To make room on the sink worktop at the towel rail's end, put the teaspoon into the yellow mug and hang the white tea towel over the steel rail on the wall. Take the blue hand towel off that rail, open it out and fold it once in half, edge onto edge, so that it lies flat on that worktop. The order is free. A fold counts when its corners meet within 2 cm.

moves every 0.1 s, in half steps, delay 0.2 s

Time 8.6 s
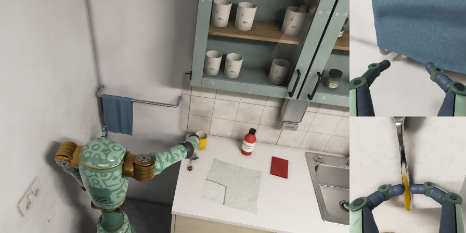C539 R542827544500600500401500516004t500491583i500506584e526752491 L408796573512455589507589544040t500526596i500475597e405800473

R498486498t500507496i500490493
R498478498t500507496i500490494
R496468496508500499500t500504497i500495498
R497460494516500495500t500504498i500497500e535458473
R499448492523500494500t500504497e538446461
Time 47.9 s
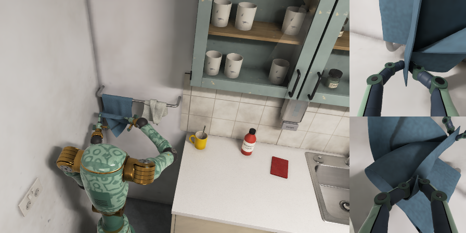C539 R441775576434538565438424481000t500506593i500507598e508773500 L401775583502461592510592538000t500503596i500493597e399807482

R499402488487492533500 L499398488503504492500
R499388488487492535500 L501384488503504490500
R499382488482490541500 L501382488505504488500
R501382488478486546500 L499382488509504489500
R501384488476484548500 L499380486509504487500
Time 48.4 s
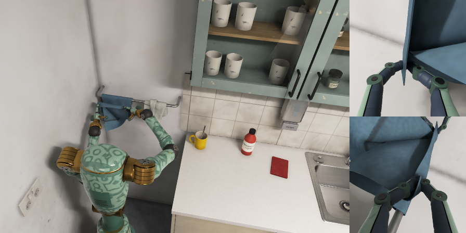C539 R441751574421524557464408488000t500506593i500507598e508766503 L401751581502459591518590540000t500503596i500493597e400803491

R499384488473484550500 L499380486509506487500
R499382486472484548500 L499380486511508485500
R499382484470484543500 L499380486516508481500
R502384482468484541500 L499382484518510480500
R502384480468482539500 L498382480518512480500
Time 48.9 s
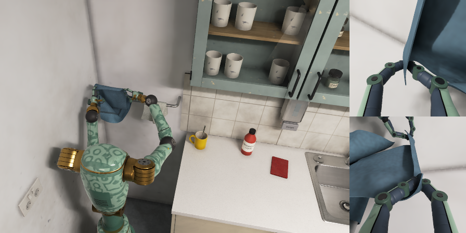C539 R441718571409497541508401511000t500506593i500508598e502757509 L401718578501450586532582547000t500503596i500493597e405790508

R500380478466484537500e481438514 L498380476520514478500
R500378476467484533500i500458439e485428509 L498378476524518476500
R503378472467486529500 L498376474528522474500t500465464
R501378470467486529500 L499378470528524474500
R501380468467490527500 L497378468528526476500
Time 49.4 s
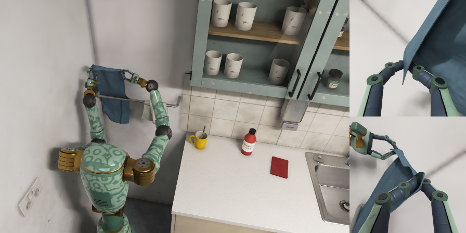C539 R441685566408476530536418544000t500506593i500508598e497739512 L401685573500433575556562555000t500503596i500493597e412770521

R501380466470496525500 L497378468528532478500
R501380464470498523500 L497380466530534479500
R501378464472498524500 L497380466528536480500
R503378464476504524500 L499380466521538488500
R505382462480510522500 L499382464514538495500
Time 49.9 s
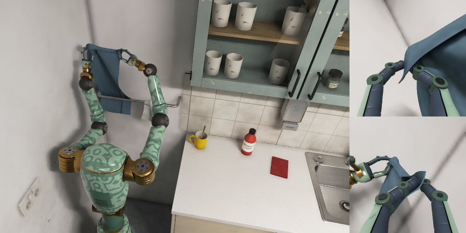C539 R441652558413463532548445569000t500506593i500508598e491716508 L401651564502416554581533548000t500504596i500493597e412744527

R518394455482512520500 L510392459512538499500
R531410449482512518500 L522410454510540503500
R547440450481512506500 L537440451503542512500
R559468451481514490500 L547470452494542524500t500465463e487464491
R567492452479514484500e550474458 L554496455489544529500
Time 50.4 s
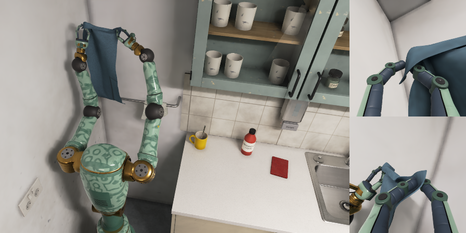C539 R445623546423455545561469573000t500506593i500508598e488696496 L405623553519410539594527518000t500504596i500493597e405722525

R573510450480514482500e566490464 L561512451487544531500
R579524451480516480500 L567524452479540534500
R581532449480520478500 L569532450470536537500
R583534447482522476500 L569534448466534539500i500540444
R583534447482520476500 L569534448466532537500i500540445
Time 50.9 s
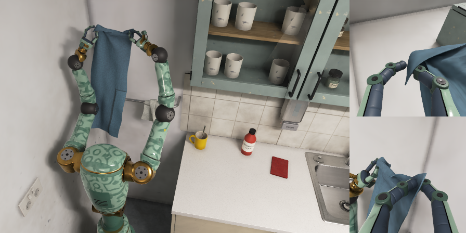C539 R462624533424477561565474571000t500506593i500508598e504693485 L423624540558427536582553476000t500505596i500494596e406717523

R581536447484520476500 L571536448469520529500
R583538447488522479500 L573540448468506521500
R585540444492522481500 L575540447468500517500
R586542442492520481500 L575540445471498513500
R584542441495518484500e552526455 L576542443482498504500
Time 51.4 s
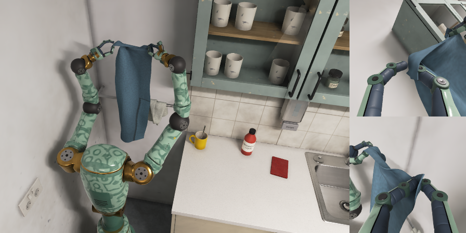C539 R486635517436502576572469562000t500506593i500508598e519696475 L447635524582460541557559443000t500505597i500495596e412713520

R582542443499514486500e552534455 L573544444495496493500e530524501
R579542445499514488500 L571544446501496488500e511524507
R575542447499512488500 L567544450503498486500e507520507
R573542446503510490500 L565544450511506487500e509524507
R573544444507506495500 L565544450523516490500e507534511
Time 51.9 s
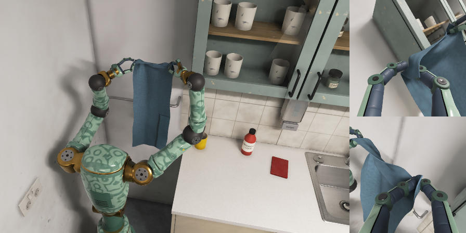C539 R506645504445510583575462554000t500506593i500508598e531704463 L467646510580461546560554441000t500506597i500495596e420717519

R575544445508504497500 L565544448529522491500e513540509
R573544446508504497500 L565544448529524491500e511534507
R573544444508502501500 L565546450526532496500e509534507
R573546444509500507500 L563546450526540502500
R573546444511500509500 L563544448526544506500
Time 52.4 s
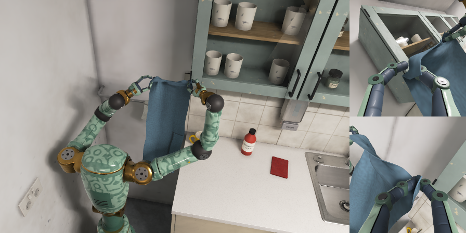C539 R528658487448505585576457549000t500506593i500508598e541718453 L488658494583446517553564444000t500506597i500496596e423725521

R573546444511500509500 L563542450521544508500
R571544444513500511500 L563542450511542513500i500538446
R571546444513500515500 L563542450502540520500
R571546444512500519500 L563542448498540524500
R571544446512502519500 L563542450496538526500
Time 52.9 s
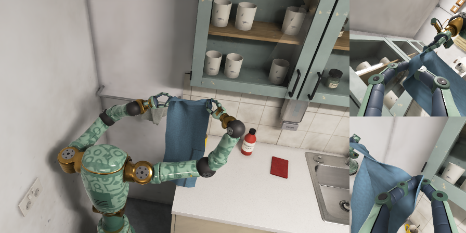C539 R545668474447490584579460546000t500506593i500508598e544732440 L506669481587455479525576440000t500506597i500496596e428726518

R565540450513502513500 L554538455487528527500
R554536459513502509500 L544530462482518526500e517458467
R537526471511504507500 L531522473477514528500
R522516482509504507500 L515512485480512526500
R509508491 L502504496487508515500i500538447
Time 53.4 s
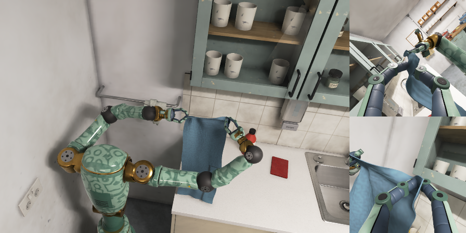C539 R562679461449472581584466542000t500506593i500508598e544739432 L522679468587473459489571431000t500506597i500496595e432713510

R502504498502502500500
hold
hold
R500502498
hold
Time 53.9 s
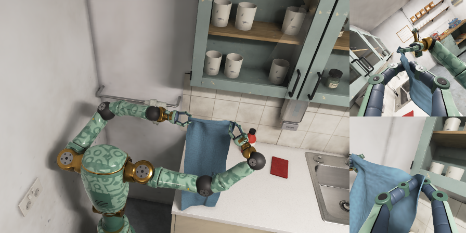C539 R564680459450468580585467540000t500506593i500508598e543740430 L524680466588479457479564426000t500506597i500496595e430707507

hold
hold
hold
hold
hold
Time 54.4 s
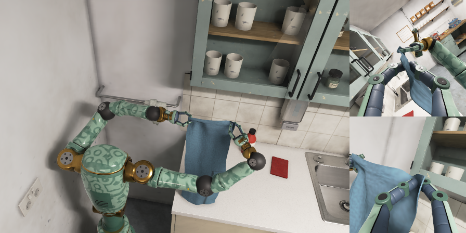C539 R564680459450468580585467540000t500507593i500508598e543740430 L524680466588479457479564426000t500506597i500496595e430707507

hold
hold
hold
hold
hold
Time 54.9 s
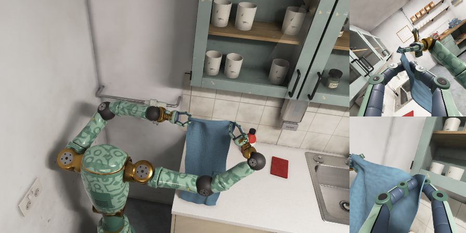C539 R564680459450468580585467540000t500506593i500508598e543740430 L524680466588479457479564426000t500506597i500496595e430707507

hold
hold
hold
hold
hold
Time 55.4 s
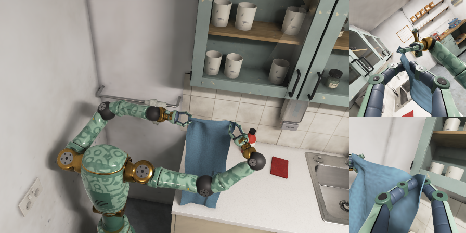C539 R564680459450468580585467540000t500506593i500508598e543740430 L524680466588479457479564426000t500506597i500496595e430707507

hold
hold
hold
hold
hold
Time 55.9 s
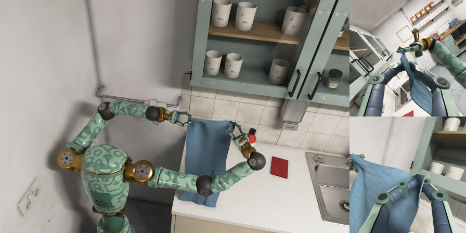C539 R564680459450468580585467540000t500506593i500508598e543740430 L524680466588479457479564426000t500506597i500496595e430707507

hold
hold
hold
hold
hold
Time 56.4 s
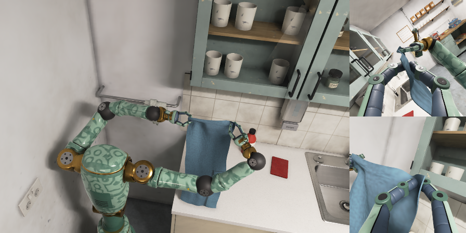C539 R564680459450468580585467540000t500506593i500508598e543740430 L524680466588479457479564426000t500506597i500496595e430707507

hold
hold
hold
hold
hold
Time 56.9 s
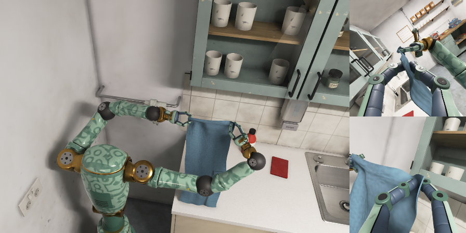C539 R564680459450468580585467540000t500506593i500508598e543740430 L524680466588479457479564426000t500506597i500496595e430707507

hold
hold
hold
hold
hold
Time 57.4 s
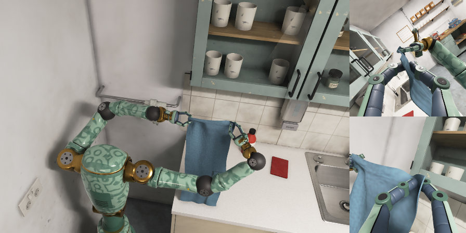C539 R564680459450468580585467540000t500507593i500508598e543740430 L524680466588479457479564426000t500506597i500496595e430707507

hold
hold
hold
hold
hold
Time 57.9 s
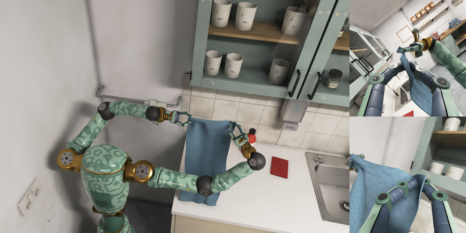C539 R564680459450468580585467540000t500506593i500508598e543740430 L524680466588479457479564426000t500506597i500496595e430707507

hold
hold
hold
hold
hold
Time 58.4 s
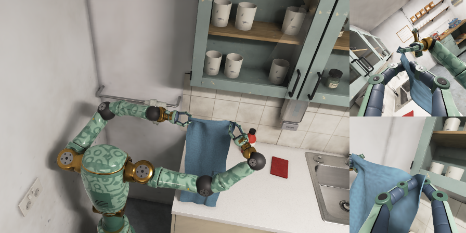C539 R564680459450468580585467540000t500506593i500508598e543740430 L524680466588479457479564426000t500506597i500496595e430707507

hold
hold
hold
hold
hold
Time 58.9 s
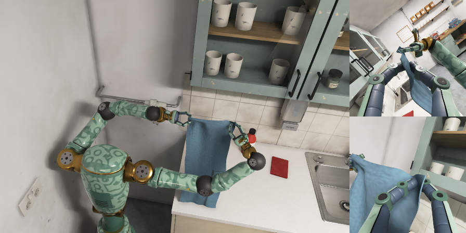C539 R564680459450468580585467540000t500506593i500508598e543740430 L524680466588479457479564426000t500506597i500496595e430707507

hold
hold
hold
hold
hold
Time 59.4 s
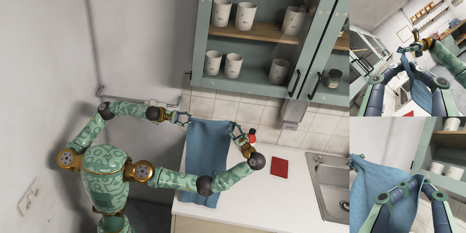C539 R564680459450468580585467540000t500506593i500508598e543740430 L524680466588479457479564426000t500506597i500496595e430707507

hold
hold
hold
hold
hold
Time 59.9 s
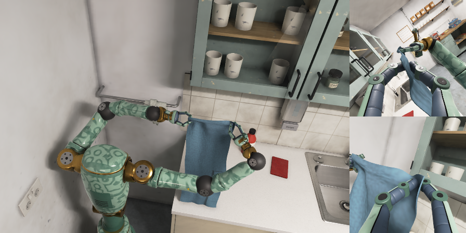C539 R564680459450468580585467540000t500506593i500508598e543740430 L524680466588479457479564426000t500506597i500496595e430707507

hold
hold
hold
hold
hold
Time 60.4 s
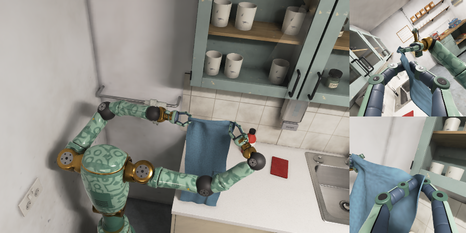C539 R564680459450468580585467540000t500507593i500508598e543740430 L524680466588479457479564426000t500506597i500496595e430707507

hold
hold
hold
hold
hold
